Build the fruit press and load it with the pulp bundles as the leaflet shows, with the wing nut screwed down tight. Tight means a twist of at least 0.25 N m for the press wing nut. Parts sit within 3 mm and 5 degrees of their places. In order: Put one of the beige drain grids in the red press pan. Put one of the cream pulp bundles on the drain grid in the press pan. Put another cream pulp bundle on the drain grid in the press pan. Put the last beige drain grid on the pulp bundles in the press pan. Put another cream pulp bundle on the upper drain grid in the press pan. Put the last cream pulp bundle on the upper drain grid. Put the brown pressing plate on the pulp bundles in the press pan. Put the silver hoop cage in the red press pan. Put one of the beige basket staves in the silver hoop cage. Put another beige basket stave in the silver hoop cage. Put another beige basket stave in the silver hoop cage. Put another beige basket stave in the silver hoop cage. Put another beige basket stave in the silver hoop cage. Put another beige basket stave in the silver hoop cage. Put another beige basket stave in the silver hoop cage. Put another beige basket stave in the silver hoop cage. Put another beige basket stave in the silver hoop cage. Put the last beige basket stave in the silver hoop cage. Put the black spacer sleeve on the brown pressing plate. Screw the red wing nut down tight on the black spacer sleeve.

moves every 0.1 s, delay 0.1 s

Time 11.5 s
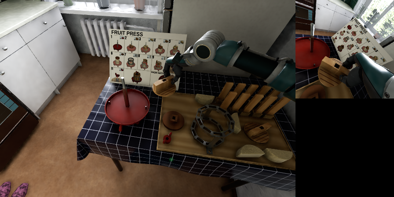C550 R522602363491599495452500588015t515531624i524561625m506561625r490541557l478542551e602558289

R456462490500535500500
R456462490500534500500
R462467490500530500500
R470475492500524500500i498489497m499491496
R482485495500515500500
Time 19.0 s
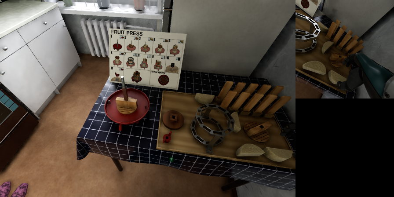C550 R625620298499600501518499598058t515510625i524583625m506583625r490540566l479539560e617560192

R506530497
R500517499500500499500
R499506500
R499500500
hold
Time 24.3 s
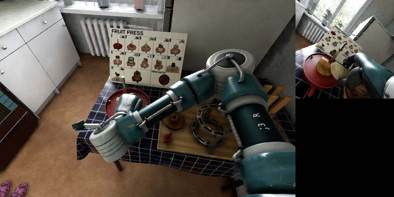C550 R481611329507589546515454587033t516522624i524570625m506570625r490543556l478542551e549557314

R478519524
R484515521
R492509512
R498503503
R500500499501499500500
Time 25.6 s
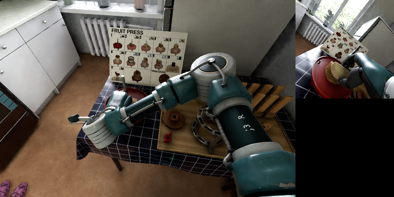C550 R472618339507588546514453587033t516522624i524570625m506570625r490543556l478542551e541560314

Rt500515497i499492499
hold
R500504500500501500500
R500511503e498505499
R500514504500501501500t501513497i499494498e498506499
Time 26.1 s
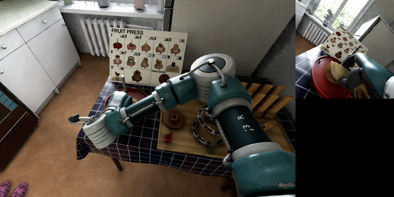C550 R472619339508588546515453587033t515522624i524570626m506570625r490543556l478542551e540561314

R500513503500501501500t501512498m500494498e498507499
R500511501t501511498e498508499
R499506500t501513498e500503500
R499504499t501515497i499493499m500493498
Rt501516497
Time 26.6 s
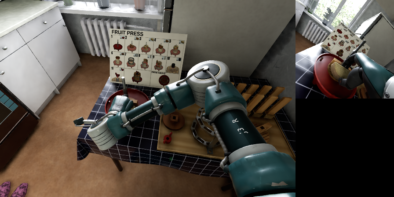C550 R472626341507588546517453587033t515522624i524570625m506570625r490543556l478542551e540565314

Rm500492497
Rt501514497
Rt501513497m500492497
Rt500507499i500496499m500496499
R500503500t500501500i500500501m500500501
Rt500499500i500501500m500501500
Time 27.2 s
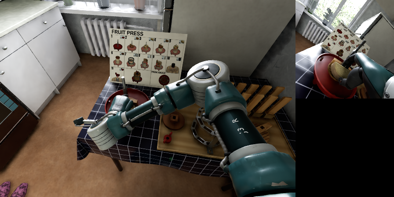C550 R472626341507588546517453587033t515522624i524570626m506571625r490543556l478542551e540565314

R500502499t500498500i500501500m500501500
R499500498t500497500i500501499m500501499
R499499498t500497500i500502500m500502500
R499498498t500492500i499508500m500508500r500500503l500499503
R499496499i500509500m500509500r500499504
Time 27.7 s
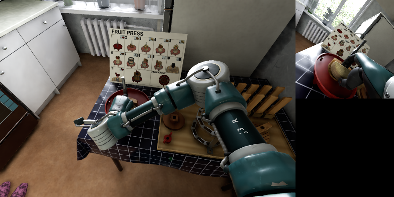C550 R473626341507588546516453587040t515520624i524574626m506574625r490543556l478542551e540565314

R500491499i500505500m500505500r500498507l501498506
R500487499l500499503
R499483497r500501503l500500503
R499479494r500500502l500500502e502487501
R499482493r500500502
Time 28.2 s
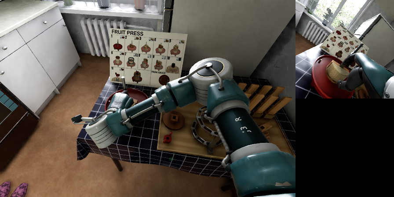C550 R472621340507588546516453587054t515513624i524581626m506581625r490541563l478540556e540563314

R499491496r500499503
Rr500500501l501500501
Rr500499501
hold
R507499499499498500500t500501500i500499500m500499500l500499501
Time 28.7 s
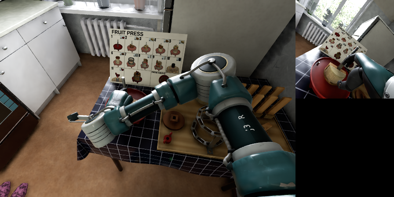C550 R472617339507589546516453587054t515512624i524581626m506581625r490541566l479540559e540560314

R520498498498495499500
R537497499496490499500e550484497
R552496499494485498500e571476488
R561495498493483497500e585473477
R564494497493482497500e590474463
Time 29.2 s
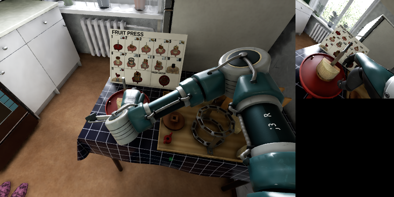C550 R487616339503591542503458591052t515513624i524580626m506581625r490540566l478539560e561554312

R563494497493481497500e587473450
R563495497493481496500e581479438
R562495497493482495500e576493428
R562495497494482495500e568509420
R559495497495482495500e551513424
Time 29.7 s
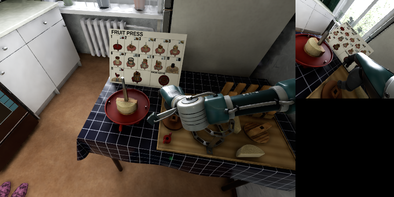C550 R520614338498595530469471590052t515513624i524580626m506580625r490540566l478539560e605543285

R554495498496483495500e534507435
R548495498496484495500e521498449
R543496499497486496500e513497460
R540496499498487496500e510503466
R539497498498488496500e508513471
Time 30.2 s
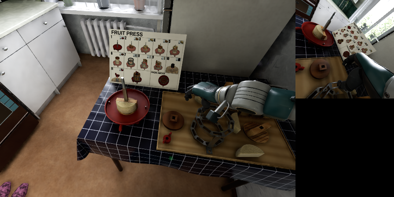C550 R549611337498597523441481579052t515513624i524580626m506580625r490540566l478539560e622545253

R541497497498487495500e507518474
R544497497497485494500e506518478
R547496497498483494500e504514483
R553496497499482494500
R557499496499481493500
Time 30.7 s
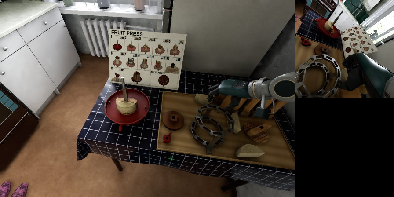C550 R573610337502598520422489562052t515513624i524580626m506580625r490540566l478539560e625553241

R554510496499482493500
R546522497500484494500
R531534498500489496500
R517540499500494497500
R507538499500497498500
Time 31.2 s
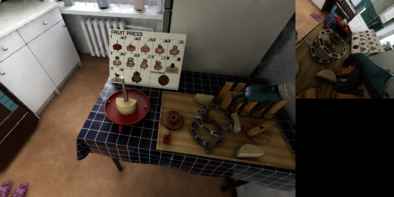C550 R599618336506598520407498537052t515513624i524580626m506580625r490540566l478539560e625555241

R502529499
R499516499
hold
hold
hold
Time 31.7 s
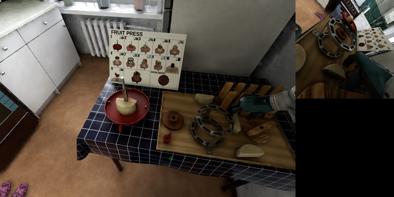C550 R602631336507598520406500535052t515513624i524580626m506580625r490540566l478539560e625556244

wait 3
R498498499
hold
hold
R499500499i500499500m500499500
R496506501500501499500t500506500i500493500m500494500
R492513504500502499500t500512500i500488500m500488500
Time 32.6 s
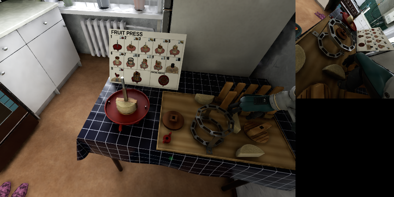C550 R602631336507598520406500535052t515513624i524580626m506580625r490540566l478539560e625556244

R493517503t500501500i500499499m500498500
R497518501t501507499i500496499m500496499r500501499l501500499
R500512499t501508499i500496499m500496499r500500498l501501498
R499503499t501510499i500493500m500494499r500500497l501500497
Rt500508498i499494499r500500497
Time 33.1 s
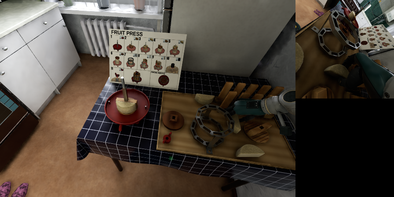C550 R600639337508598520407501537034t515523624i524572625m506571625r490540565l479539559e624557248

Rt501510498i499493499m500496499r500500497l500500498
Rt501512497i499492498m500495498l500501498
Rt501513497i499492498m500494498r500501498
R499497499t501514497i499491498r500501498l500501498
R499485499t501515497r500500497l500501498
R499470499r500501497l500501498
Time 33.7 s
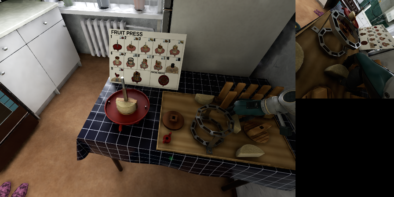C550 R600639337508598520407501537032t515523624i524571625m506569625r490541561l479540555e624557248

R498455499t502516496i499491498l500501498
R498445499r500501498l500501498
R498441500t502518496i499489498m499493498r500501498
R496442501500501500500t502519495m499492498
R487445505499505498500t502520494i499488497r499501499
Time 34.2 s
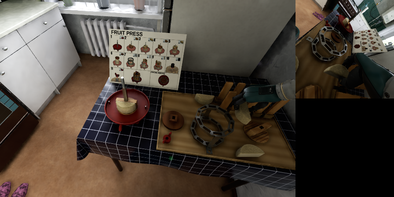C550 R599615337508598521407500537031t515524624i524571625m506569625r490542557l478542551e625555242

R475451509498510497500t502519495e498489507
R458467516498516495500t502518495e496483518
R446484522497522493500t502517496i498489498m500493498
R439498525496525492500i498490498
R437505525496525493500t502516496m500494498
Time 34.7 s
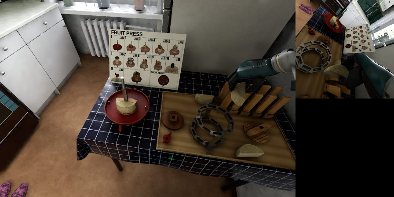C550 R584595344519597514418508557031t515524624i524571625m506569625r489542556l478542551e623547249

R438509525495525494500t501516496e470473560
R438509525495525495500t501515497e459472564
R438508526495525495500i499490498e450476564
R439508525494525495500m500495498e442483562
R439509525494525496500t501515497i499491498e435489557
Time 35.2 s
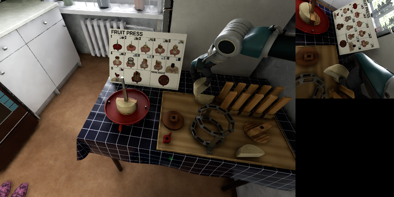C550 R551599357532595492453523585031t515524624i524571626m506569625r489542556l478542551e604533281

R440509526494525497500e430497551
R440509525493525497500t501513497e426504544
R440508525493525498500m500496499
R439510523493524499500t501512497i499492498
R440512519494522500500
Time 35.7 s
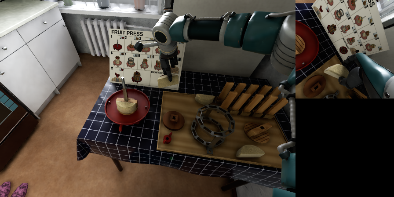C550 R520604369527590465498537593031t515524624i524571626m506569625r489542556l478542551e566532307

R443515510495518500500
R448517502497514500500t501514497i499491498m500495499
R454520493498509500500t501516496i499490498m500494498e454534502
R459522487499505500500e467537500
R468521485499503500500e478531498
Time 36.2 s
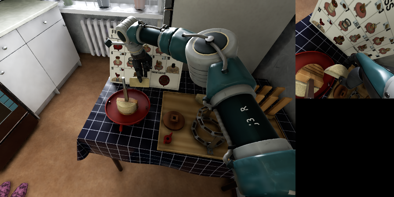C550 R490612373514586450525546585031t515524624i524571626m506569625r489542556l478542551e533548313

R476516486
R487509491
Re498507500
R500499499501500501500
hold
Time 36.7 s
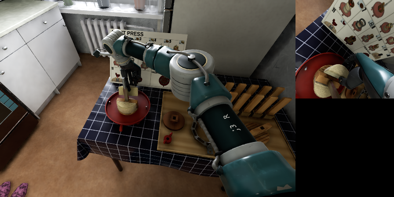C550 R480620368512585449528546584031t515524624i524571626m506569625r489542556l478542551e526557313

hold
hold
hold
R501499498t501515497
R502500498
hold
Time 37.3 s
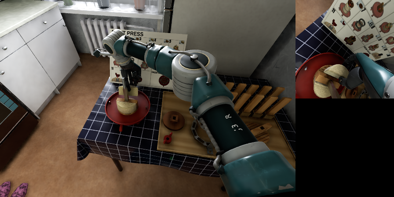C550 R480620368512585449527546584031t515524624i524571626m506569625r489542556l478542551e527557313

hold
Rt500514497i499491498m500495499
Rt500513497m500496499
R499503497t500512497e498509500
R499510495500501501500t501512497i499492498e502515500
R499514494e505515499
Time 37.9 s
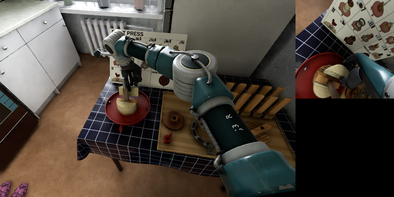C550 R480621368512586450527546584031t514524624i524571626m506569625r489542556l478542551e528558313

R500513495501501501500
R499511496t502514497i499491498m500495498
R499507497t502515496m500494498
R500504498i498490498
R500501499t502516496
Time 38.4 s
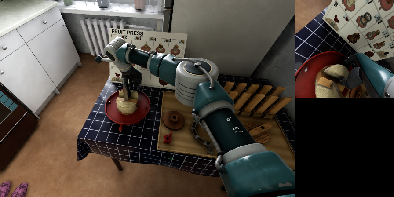C550 R479627366510586450528546584031t515524624i524571625m506569625r489542556l478542551e530563313

Rt502517496
Rt502518495m500494498
hold
R500501499t501509498i500495499m500497499
Rt500499500i500499500m500499500
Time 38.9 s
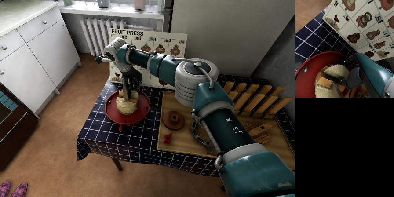C550 R479627366510586450528546584031t514524624i523571625m506569625r489542556l478542551e530563313

Ri500501500m500501500
Rt500499500i500502500m500502500
Rt500499500i500503500m500503500
R499499498t501498500i500503500m500504500
R500497499t501492500i500508500m500509500r500499502l501498502
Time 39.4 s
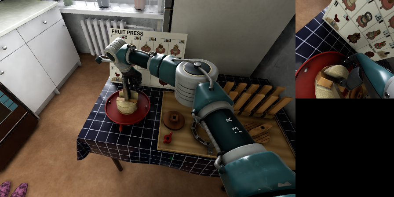C550 R479627366510586450528546584036t514520624i524572625m506571625r489542556l478542551e530563313

R500495499t501492500r500498506l500499503
R500491499t500495500l501498505
R500487499t500499500m500502500l500500504
R500482502t500501500r500500502l500500502
R500479504r500500502l500500502
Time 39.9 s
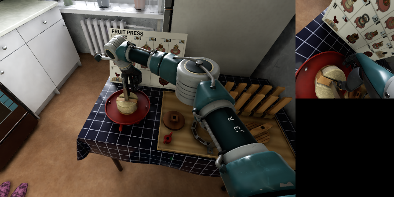C550 R480624366510586450528546584052t515512624i524580625m506579625r490540562l478540556e530561313

R500482504
Rr500500502
R500498499r500500502l501500501
hold
hold
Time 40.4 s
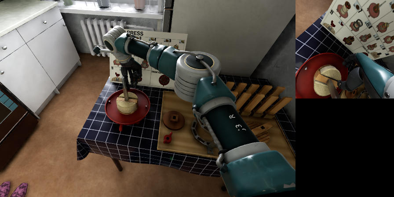C550 R480617368510586450528546584052t515513624i524580625m506580625r490540565l478540558e529558313

R490501500502496500500t500505500i500495500m500496500l500499501
R479504500504492501500
R467506500505488501500t500505500i500495500m500496500
R463507500506487501500t500504500i500495500m500496500
R467506500505488501500t500504500i500495500m500496500
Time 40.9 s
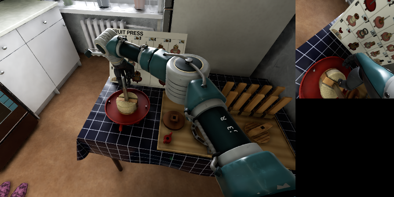C550 R470619369515589456516542590042t515518624i524575625m506576625r490540566l478539559e523559312

R476506500504491501500i500495500m500496500e479501493
R488512500503495501500t500504500i500495500m500496500
R497519499t500504500i500495500m500496500
R501523499t500504500i500495500m500496500
R500521499t500504500i500495500m500496500
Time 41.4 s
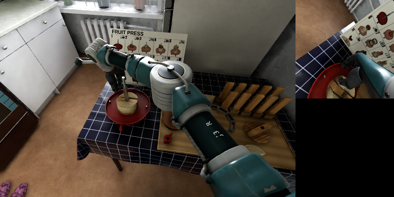C550 R462627369518591462505537593029t515524624i524567625m506569625r490540566l478539559e514562309

R500512498t500504500i500495500m500496500
R500504498t500504500i500495500m500496500
Rt500504500i500494500m500496500
Rt500504500i500494500m500496500
Rt500504500i500494500m500496500
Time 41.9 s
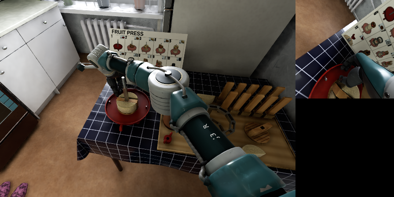C550 R462631369518591463505537593016t515530624i524559626m506563625r490540566l478539559e513566309

Rt500504500i500494500m500496500
Rt500505500i500494499m500496500
Rt500505500m500496500
Rt500505500i500498500m500496500
Rt500505500m500496500
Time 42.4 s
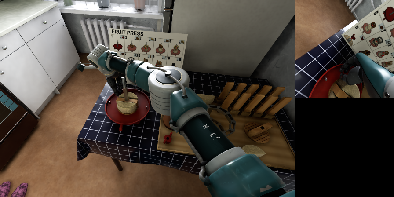C550 R462631369518591463505537593002t515536624i524550625m506557625r490540566l478539559e513566309

R501499497t500505500m500496500
R503499496t500505500m500496500
R505499495t500505498i499497499m500498499
R505499495t501513495i498493497m500495497r500500498l501501498e509505502
R504499495t502520491i497490495m499492495r500500497
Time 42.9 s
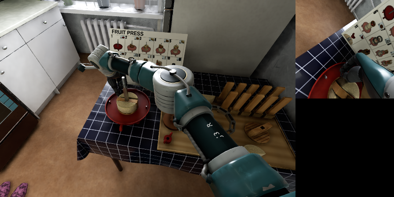C550 R463631368518591463505537593000t515542624i524551626m506552625r490540566l478539559e516565310

R504500495t502520491i497490495m499491495l501501497
R504500495m499492496r500500497
R504499494500499500500r500500497l500500498
R504499495l500500498
Rr500501497l500500498
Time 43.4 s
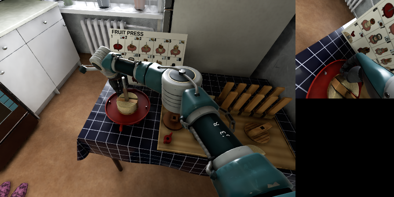C550 R465631366518591463504537593000t515545623i524550625m505550624r490540561l479540555e521567311

R499500500l500501498
R497500502r500501497l500501498
R497496502r500501497l500501498
R497488501l500501498
R499481500r500501498
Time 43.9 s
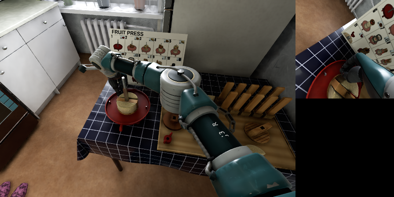C550 R464630367518591463504537593000t515545623i524550625m505550624r490542557l478541552e520567311

R500478499r500501499
R500479499r500501499
R500484499
R500490499
hold
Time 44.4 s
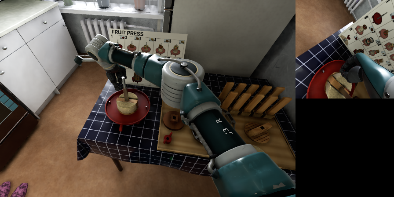C550 R464621367518591463504537593000t515545623i524550625m505550624r490543556l478542551e521562311

hold
hold
R510491505t502513494i498493497m500496497r500500501
R522481511t501498499i501505500m501507500r500499504l500500502
R536474515t501480501i502518501m501515501r500498508l501497505
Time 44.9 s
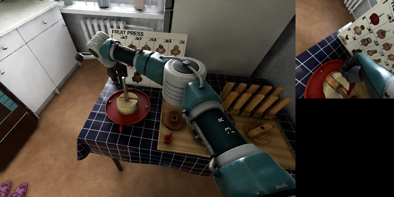C550 R467618369519591463504537593000t515545623i524550625m505551623r490543556l478542551e522561311

R546472514501499501500t501477502i500521501m501519502r500499505l501496506e539485507
R555475507502498502500t500478502i500515500m501518502l501498506e555486506
R561481498503498502500i498510500r500500502e569491500
R564489488503497503500e575497494
R564494481504497503500i499503500r500500502e578501485
